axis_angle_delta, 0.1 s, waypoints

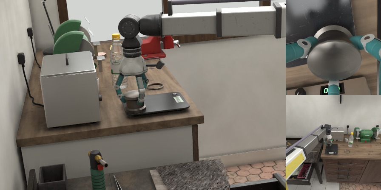R 712 350 57, 0 1 -100, 0 100 1, 52, tips 0 -32 145, 29 17 146, -31 19 146. Camera -225 1534 598, 57 -75 -33, -81 -59 -7

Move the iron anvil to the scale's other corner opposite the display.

position: 0.0 0.0 0.4; rotation: -0.99 0.09 0.11 0.7; gripper: 3.8; thumb: 0.0 2.7 -1.3; index: -3.6 -2.1 -2.2; middle: 3.8 -2.3 -2.3
